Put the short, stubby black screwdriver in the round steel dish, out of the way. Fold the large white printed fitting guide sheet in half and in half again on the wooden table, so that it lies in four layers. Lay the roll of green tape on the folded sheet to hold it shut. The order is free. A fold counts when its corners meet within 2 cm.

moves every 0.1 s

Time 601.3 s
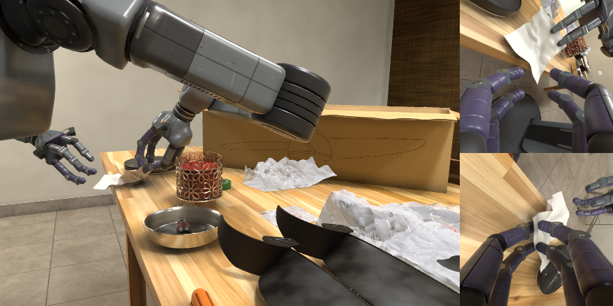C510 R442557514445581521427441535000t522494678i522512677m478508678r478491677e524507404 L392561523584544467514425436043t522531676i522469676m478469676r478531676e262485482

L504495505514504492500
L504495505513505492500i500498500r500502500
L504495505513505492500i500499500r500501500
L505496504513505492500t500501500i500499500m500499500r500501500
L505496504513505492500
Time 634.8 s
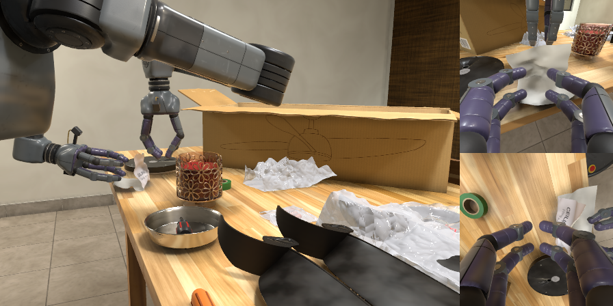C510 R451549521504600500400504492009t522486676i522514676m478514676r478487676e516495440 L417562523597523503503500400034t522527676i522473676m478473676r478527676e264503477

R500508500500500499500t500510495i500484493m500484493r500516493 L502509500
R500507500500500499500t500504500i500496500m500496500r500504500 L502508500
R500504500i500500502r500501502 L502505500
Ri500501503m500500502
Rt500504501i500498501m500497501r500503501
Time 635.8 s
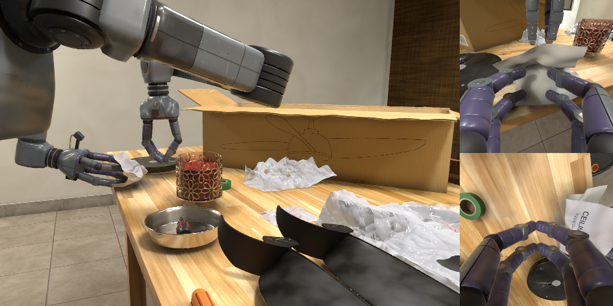C510 R451552521505600500400505492000t522492676i522507676m478508676r478493676e515496440 L418565523597523503503500400035t522527676i522473676m478473676r478527676e266505477

hold
hold
Ri500496498r500505498
Rm500496498
Lr500500499
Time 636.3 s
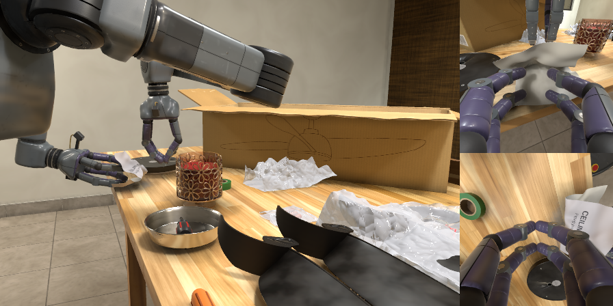C510 R451552521505600500400505492000t522491676i522507676m478508676r478492676e515496440 L418565523597523503503500400035t522527676i522473676m478473676r478527676e266505477

Rr500505498
hold
R499501500r500504498 Lr500501500
R494502499500500503500
R489503499500500506500t500502498
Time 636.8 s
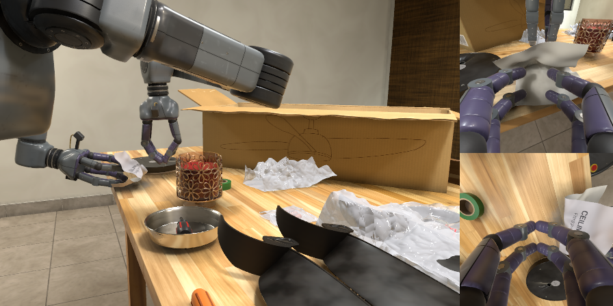C510 R450552521503600500400503492000t522492676i522507676m478508676r478492676e515496440 L418565523597523503503500400035t522527676i522473676m478473676r478527675e266506477

R488504499500500507500
R487505499499500507500t500502499i500497499m500497498 Lr500501501
R487504499499500507500i500497499
R488504500500500506500
R493506500500500504500
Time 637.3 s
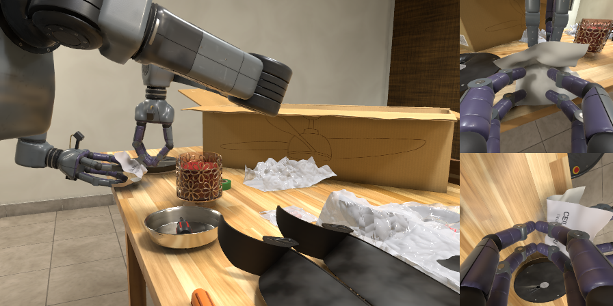C510 R442554521491600499401491492000t522491675i522507675m478509675r478493675e514500439 L418565523597523503503500400035t522527676i522473676m478473676r478527676e266505477

R497507500
R498507499500500501500
R497506499
R498506500500500501500
R498507500
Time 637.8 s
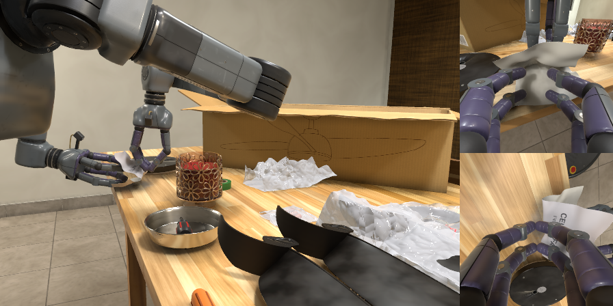C510 R440558521488599499401488492000t522491675i522507675m478509675r478493675e514502438 L418565523597523503503500400035t522527676i522473676m478473676r478527676e266505477

R498507500
R497506500500500501500t500503499m500496499
R498506500t500511495i500485493m500485493r500515493
R498507500500500501500t500518491i500475486m500474486r500526486
R497507500t500521489i500471483m500471483r500529483
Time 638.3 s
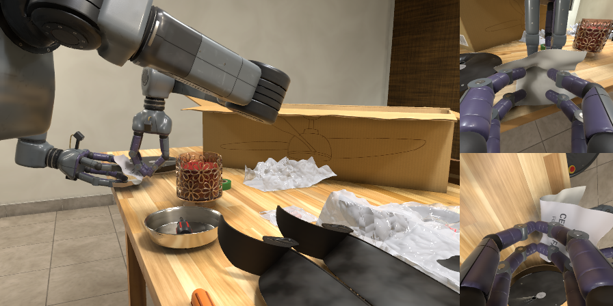C510 R439562521487599499401487493000t522492675i522506675m478507675r478494675e513504438 L418565523597523503503500400035t522527676i522473676m478473676r478527676e266505477

R497506500i500472484m500471485
R499503500m500472485
Rr500529484
Rt500520490i500471484m500471484
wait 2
R503500500 L503500500
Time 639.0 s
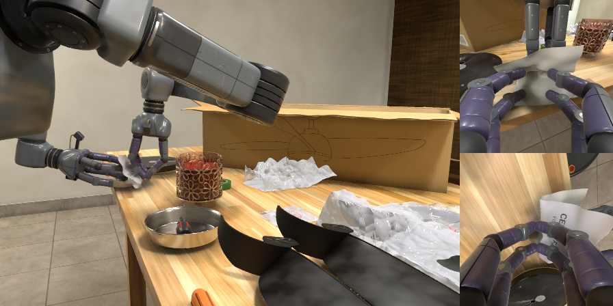C510 R438563521486599499401486492000t522493675i522506675m478507675r478494675e513504438 L418565523597523503503500400035t522527676i522473676m478473676r478527676e266505477

R506499500 L506500501
R507499500500500499500 L507500501
R507499501 L507500500
R507499501 L507501500e504501506
R507499500500500499500 L507501500
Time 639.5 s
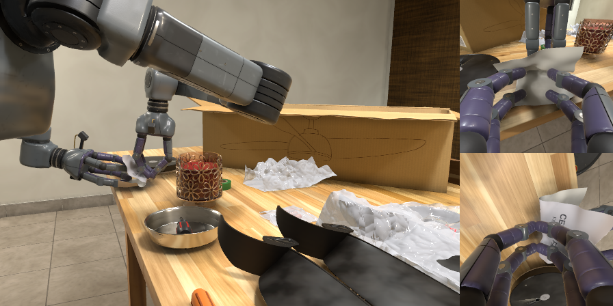C510 R442563521487599499401487492000t522493675i522506675m478507675r478494675e514503437 L422565523597523503503500400035t522527676i522473676m478473676r478527676e268507479

R507499500 L507500501
R506499501500500499500 L507500501
R506499501 L506501501m500500499
R506499500500500499500 L505500500
R504499500 L500496499
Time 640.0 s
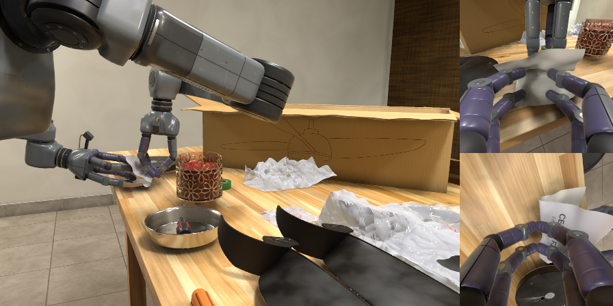C510 R446562521489599499401489492000t522493675i522506675m478507675r478494675e515502436 L425565524597523503503500400035t522527676i522473676m478473675r478527676e269508481

L494493499t500501500i500499500m500499501r500502501
L487494499r500501500
L482496498t500503500i500497500m500498501r500502500
L481497497i500498500
L481498498t500503500i500497500m500497500r500502500
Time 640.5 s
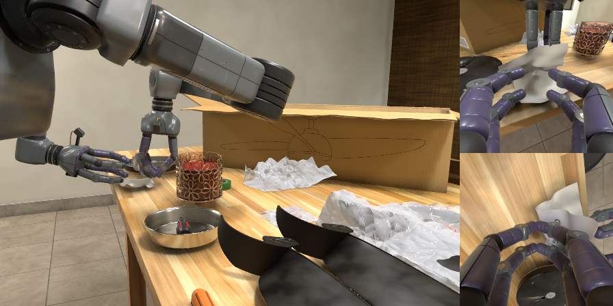C510 R446562521489599499401489492000t522493675i522506675m478507675r478494675e515502436 L418562523597524503503500400039t522529676i522471676m478471676r478529676e265502478

L482498498m500498500
L481499497t500502500i500497500m500497500r500502500e490492487
L481499497i500498500e490495484
L481498497t500502500i500498500m500497500r500503500e491494485
L481498498m500498500e492495485
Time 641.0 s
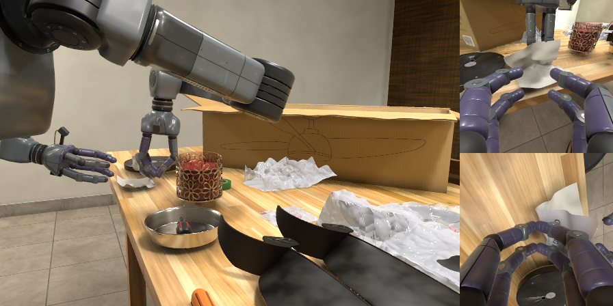C510 R446562521489599499401489492000t522493675i522506675m478507675r478494675e515502436 L407561521597524503503500400045t522532676i522468676m478468676r478532676e259497471

Re502496500 L482498498t500503500i500498500m500498500r500503500e492495485
L482498498i500498500e493495485
L483498498m500499500e494497484
L490499498
L497500499
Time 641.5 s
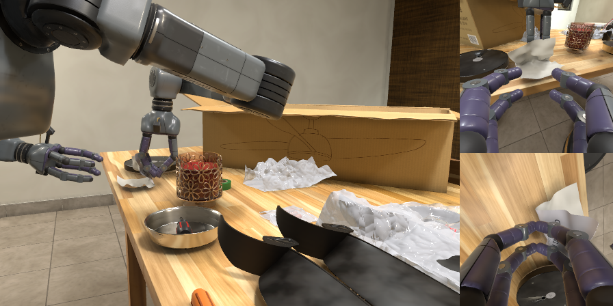C510 R446562521489599499401489492000t522493675i522506675m478507675r478494675e516501436 L398560520597524503503500400050t522535676i522466676m478466676r478534676e256494463

hold
hold
hold
R498498502501496498500
R496496504501491496500
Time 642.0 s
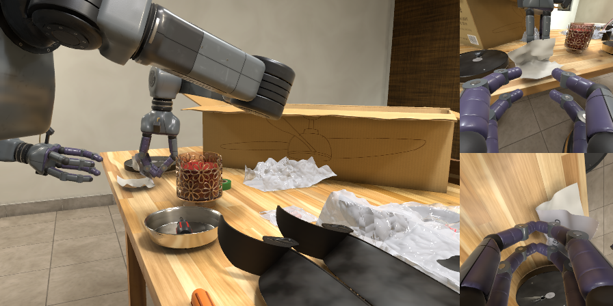C510 R446562521491600500401491490000t522493675i522506675m478507675r478494675e515501437 L398560520597523503503500400050t522535676i522466676m478466676r478535676e256495463

R495496504501489495500
R494496504501489494500
R495495504501490494500
R495495504501490495500
R495496504502489495500
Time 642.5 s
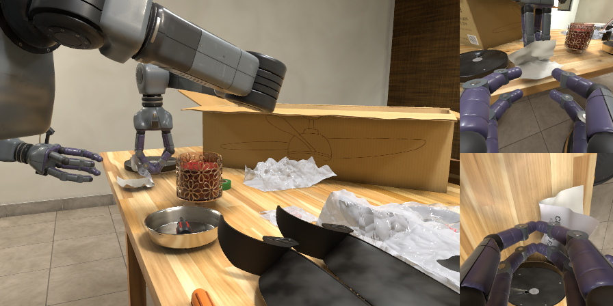C510 R443559524501600501405501470000t522493675i522506675m478507675r478494675e512498443 L398560520597523503503500400050t522535676i522466676m478466676r478535676e256495463

R495497503502490496500
R494499500501494498500
R494502499500498499500
R494505498
R494506497
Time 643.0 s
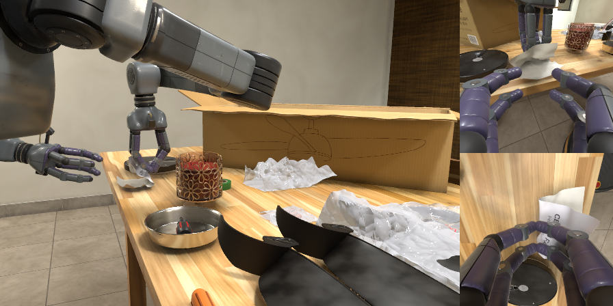C510 R440560524505600502408505460000t522493675i522506675m478507675r478494675e510498446 L398560520597523503503500400050t522535676i522466676m478466676r478535676e256495463

R494505497
R493505497
R493505497
R494505497
R496505498500500501500
